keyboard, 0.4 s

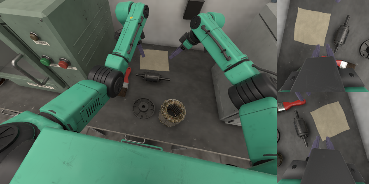R 192 440 488, -36 90 25, 55 -2 84, 22. L 23 440 505, 31 95 9, 21 2 -98, 22. Camera 577, 0 87 49, 100 0 0

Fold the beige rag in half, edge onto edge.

R> f34 L> d1 f34
